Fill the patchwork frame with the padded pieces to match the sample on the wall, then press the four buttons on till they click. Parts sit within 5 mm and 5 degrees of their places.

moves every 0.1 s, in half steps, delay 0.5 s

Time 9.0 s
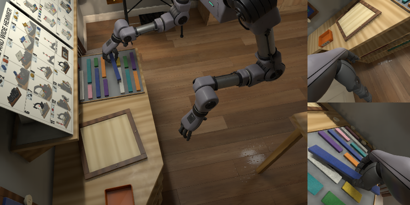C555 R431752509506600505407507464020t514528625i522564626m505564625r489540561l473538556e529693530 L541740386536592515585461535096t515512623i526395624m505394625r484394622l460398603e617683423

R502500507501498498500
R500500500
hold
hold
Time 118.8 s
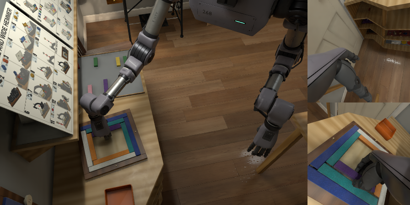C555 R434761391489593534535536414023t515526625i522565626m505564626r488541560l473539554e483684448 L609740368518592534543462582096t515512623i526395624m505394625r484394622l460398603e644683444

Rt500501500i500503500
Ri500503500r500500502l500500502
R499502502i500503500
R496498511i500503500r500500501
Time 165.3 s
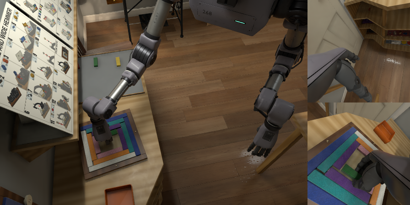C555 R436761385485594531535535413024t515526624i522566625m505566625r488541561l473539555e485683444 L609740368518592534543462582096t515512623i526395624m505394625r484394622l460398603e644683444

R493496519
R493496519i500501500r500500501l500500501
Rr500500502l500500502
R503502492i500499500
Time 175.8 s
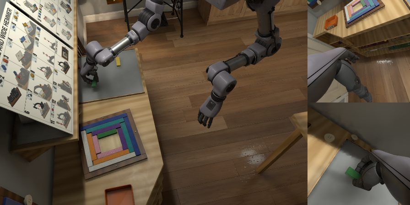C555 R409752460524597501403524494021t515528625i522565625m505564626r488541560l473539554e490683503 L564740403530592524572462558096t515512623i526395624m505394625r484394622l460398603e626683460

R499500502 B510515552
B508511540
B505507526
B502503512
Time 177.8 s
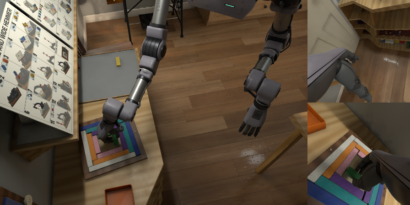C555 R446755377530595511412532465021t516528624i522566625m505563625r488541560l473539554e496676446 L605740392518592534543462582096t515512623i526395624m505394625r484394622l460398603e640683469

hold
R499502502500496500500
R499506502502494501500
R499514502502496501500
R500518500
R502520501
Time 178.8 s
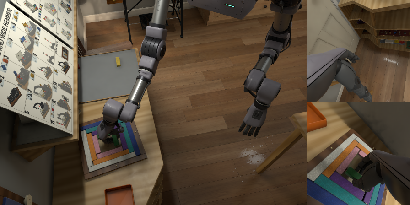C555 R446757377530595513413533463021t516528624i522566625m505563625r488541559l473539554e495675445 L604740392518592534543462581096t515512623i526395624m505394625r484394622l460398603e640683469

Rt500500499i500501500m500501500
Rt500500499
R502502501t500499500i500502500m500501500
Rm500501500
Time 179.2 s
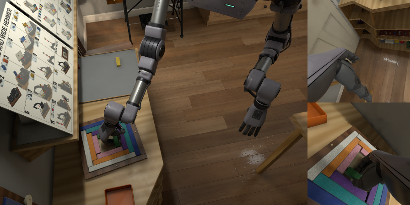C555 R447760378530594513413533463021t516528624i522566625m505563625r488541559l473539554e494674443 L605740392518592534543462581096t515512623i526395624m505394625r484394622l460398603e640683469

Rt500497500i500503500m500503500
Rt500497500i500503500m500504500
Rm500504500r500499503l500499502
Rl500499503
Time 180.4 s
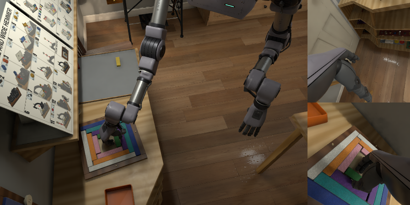C555 R448760378530595513413533463031t515524624i523570625m505570625r489540562l473538557e495675444 L604740392518592534543462581096t515512623i526395624m505394625r484394622l460398603e640683469

R489476496
R496484501i500501500r500500501
Ri500501500
hold
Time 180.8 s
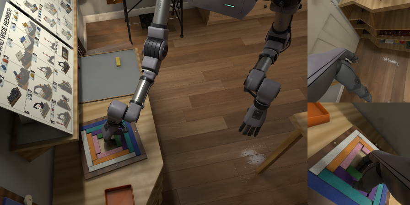C555 R450760379530595513413532463032t515524624i523572625m505571626r489540565l473538559e497677446 L604740392518592534543461581096t515512623i526395624m505394625r484394622l460398603e640683469

hold
R494486517499500502500
R488474540
R482480574499502504500
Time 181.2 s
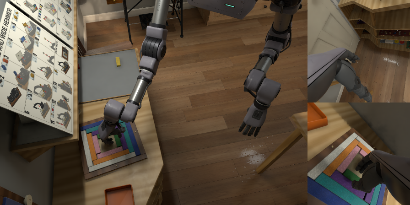C555 R447757378530595513413533463031t515524624i523570625m505570625r489540565l473538559e496676445 L605740392518592534543461581096t515512623i526395624m505394625r484394622l460398603e640683469

R478488598498504506500
R478496609498504506500
R478498609497504508500
R479500607497504508500
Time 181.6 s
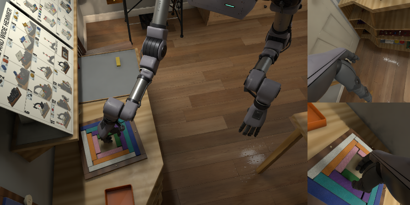C555 R446755380529595513413532463032t515524624i523571625m505570625r489540566l473538559e496677447 L604740392518592534543462582096t515512623i526395624m505394625r484394622l460398603e640683469

R482502610498506506500
R483500607498506506500
R484500609498504506500
R487502608498504506500
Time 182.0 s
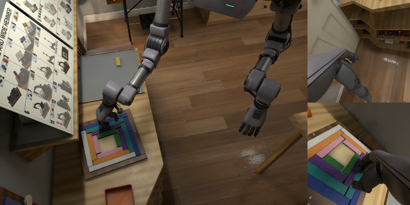C555 R441752401525596510410527465032t515524624i523571625m505570625r489540566l473538559e500688466 L605740392518592534543461581096t515512623i526395624m505394625r484394622l460398603e640683469

R490500611497504508500
R493500608497504508500
R493502608498504506500
R494500611500504506500
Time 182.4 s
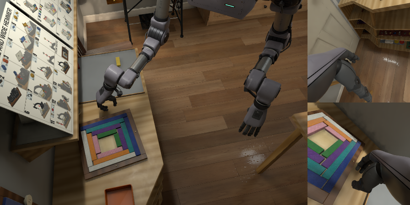C555 R437752424520598507408521468032t515524624i523571625m505570625r489540566l473538559e501693490 L604740392518592534543461581096t515512623i526395624m505394625r484394622l460398603e640683469

R498500607499504508500
R500500606497504508500
R503500611497504508500
R503500611498504506500
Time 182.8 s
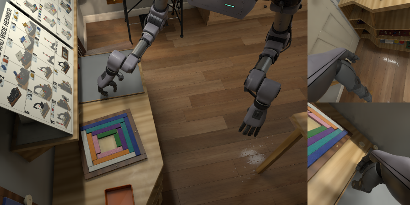C555 R434752448515599504406516470032t515524624i523571625m505570625r489540566l473538559e500690515 L605740392518592534543461581096t515512623i526395624m505394625r484394622l460398603e640683469

R506502608498504506500
R508502609497506508500
R510502608497506508500
R511504600498504506500
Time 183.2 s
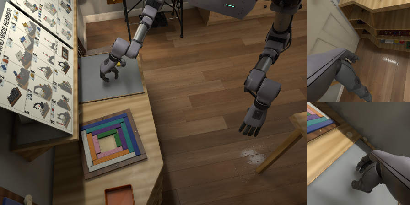C555 R434752472509600503404510473032t515524624i523571625m505570625r489540566l473538559e496679540 L605740392518592534543461581096t515512623i526395624m505394625r484394622l460398603e640683469

R509508582498502506500
R508512560499502504500
R508512543499502502500
R503510522499502502500
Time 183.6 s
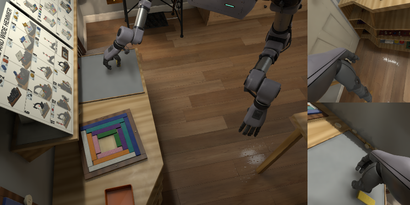C555 R435752496504600501403504476032t515524624i523571625m505570625r489540566l473538559e492661559 L605740392518592534543461581096t515512623i526395624m505394625r484394622l460398603e640683469

R500508511
hold
hold
hold
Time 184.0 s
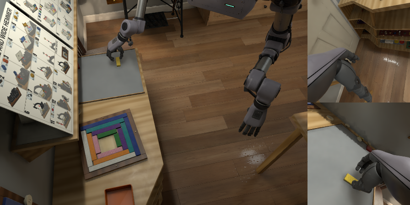C555 R437754513501600500402501478032t515524624i523571625m505570625r489540566l473538559e490649567 L605740392518592534543461581096t515512623i526395624m505394625r484394622l460398603e640683469

R499522502
R499540502502500501500
R502538501
R502524501
hold
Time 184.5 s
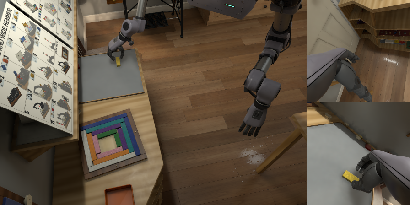C555 R437755515500600500402500478032t515524624i523571625m505570625r489540566l473538559e491649568 L604740392518592534543462581096t515512623i526395624m505394625r484394622l460398603e640683469

hold
R500500500
Rt500503500i500496500m500496500
Rt500504500i500495500m500495500
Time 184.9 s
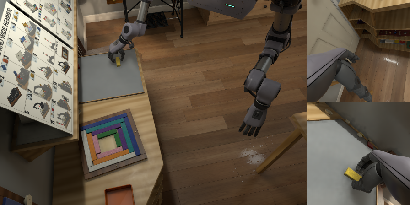C555 R437762515500600500402500478032t515524624i523571625m505570625r489540566l473538559e495655565 L605740392518592534543462582096t515512623i526395624m505394625r484394622l460398603e640683469

Ri500495500m500495500
Rt500503500i500495500m500495500
Rt500503500i500495500m500495500
Rt500499500i499494500m500499500
R500488500t500503499i500499499m500498499r500500499
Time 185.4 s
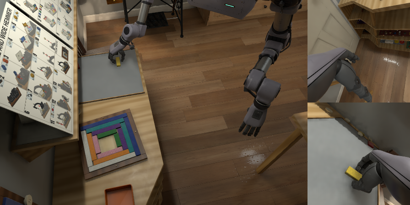C555 R437763515500600500402500478030t515524624i523570625m505569625r489540566l473538559e495656564 L604740392518592534543462581096t515512623i526395624m505394625r484394622l460398603e640683469

R499466497t500506499i500499499r500500497l500500498
R496452482501510498500t500508499i500499499m500497499
R495454456499522496500r500500497l500500498
R498470434500530494500t500505499i500497500r500500497l500500498
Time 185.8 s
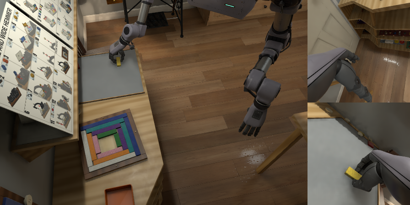C555 R437763515500600500402500478022t515527624i522564626m505563626r489540566l473538559e495656564 L604740392518592534543462581096t515512623i526395624m505394625r484394622l460398603e640683469

R498486429501532492500t501505499l500500498
R497496431501532492500
R497498431500534494500i500497499r500501499l500501498
R498500427500534494500
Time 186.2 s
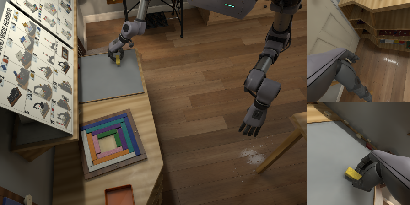C555 R436757514500600500402500481021t515527624i522564625m505563626r489540564l473538558e492652566 L604740392518592534543461581096t515512623i526395624m505394625r484394622l460398603e640683469

R497500431500532494500
R495500430498532493500
R495500432498532493500
R496500433498532493500
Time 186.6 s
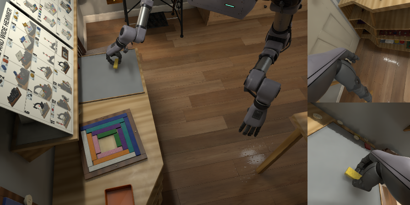C555 R436752497506600499401506508021t515527625i522564626m505563626r489540561l473538555e496666556 L604740392518592534543462581096t515512623i526395624m505394625r484394622l460398603e639683469

R497500431498534495500
R496500433498534495500
R495500430498532495500
R495500432496532494500
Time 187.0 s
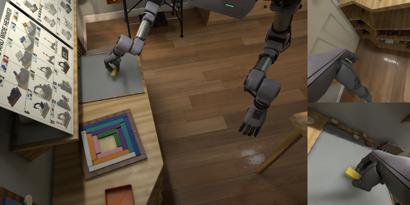C555 R436752484511599496405511530021t515527625i522564626m505563626r488541560l473539554e499678543 L604740392518592534543462582096t515512623i526395624m505394625r484394622l460398603e639683469

R497500431496534494500
R498500434495532496500
R497500437495530496500
R498500446497526497500
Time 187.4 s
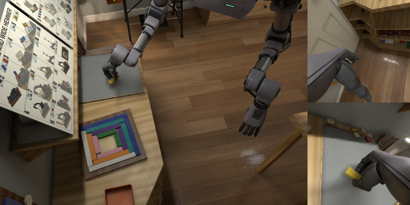C555 R435752468514599491417516553021t515527625i522564626m505563626r488541560l473539554e500688524 L605740392518592534543462582096t515512623i526395624m505394625r484394622l460398603e639683469

R498498459497520497500
R498500476498512499500
R499500491500504500500
hold
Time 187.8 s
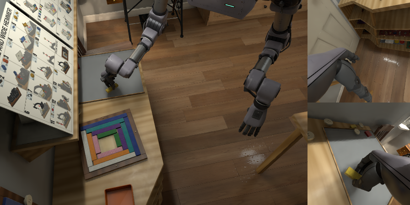C555 R435752453514598484433522571021t515527625i522564626m505563626r488541560l473539554e498692506 L604740392518592534543462582096t515512623i526395624m505394625r484394622l460398603e639683469

hold
hold
hold
hold
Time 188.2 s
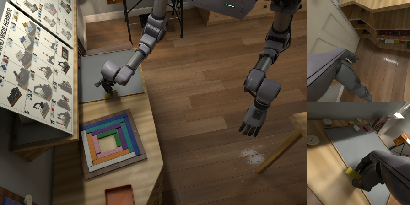C555 R434752444513597480445524580021t515527625i522564626m505563626r488541560l473539554e496692494 L604740392518592534543462582096t515512623i526395624m505394625r484394622l460398603e640683469

B509501508
B524504521
B538507534
B547509542
B549509544
B542508538
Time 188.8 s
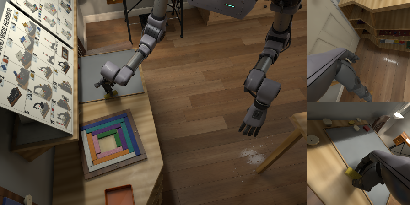C555 R434752443514597480445524580021t515527625i522564626m505563626r488541560l473539554e496692494 L605740392518592534543461582096t515512623i526395624m505394625r484394622l460398603e640683469

B529505526
B512502512
hold
hold
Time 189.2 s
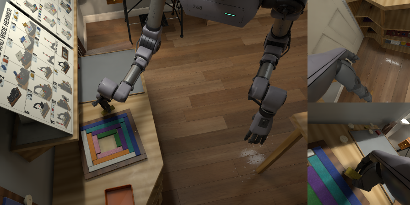C555 R433752412516597481437524573021t515527625i522564626m505563626r488541560l473539554e491692474 L608740380514592536534462586096t515512623i526395624m505394625r484394622l460398603e636683462

hold
hold
hold
R502500488498506499500
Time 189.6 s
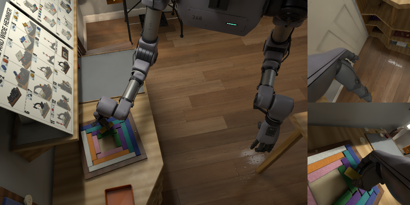C555 R435752394517597483432524569021t515527625i522564626m505563626r488541560l473539554e487692454 L611740373512592537528461588096t515512623i526395624m505394625r484394622l460398603e633683455

R504500472498514499500
R506500453497522497500
R507500445495526496500
R508500443495528496500
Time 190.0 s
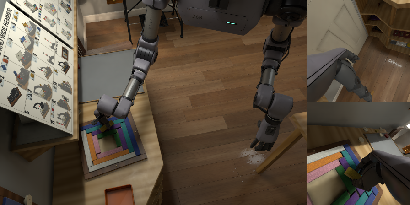C555 R435752394517597482432525569021t515527625i522564626m505563626r488541560l473539554e487692455 L611740373512592537529462588096t515512623i526395624m505394625r484394622l460398603e633683455

R510502444495528496500
R507504450496524499500
R505506455496522499500
R506508466496516499500
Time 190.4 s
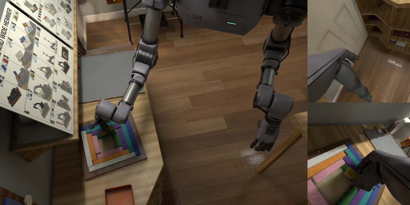C555 R436752387516596478441527576021t515527625i522564626m505563626r488541560l473539554e487692448 L611740373512592537528462588096t515512623i526395624m505394625r484394622l460398603e632683455

R504508478498512499500
R502508488
R500506494498502499500
hold
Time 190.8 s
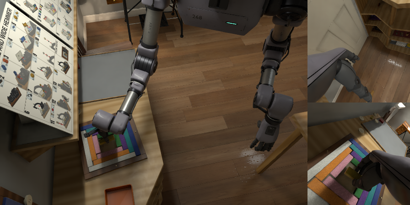C555 R437753375513595472458531586021t515527625i522564626m505563626r488541560l473539554e486689435 L611740373512592537528462588096t515512623i526395624m505394625r484394622l460398603e632683455

hold
R500500500
hold
hold
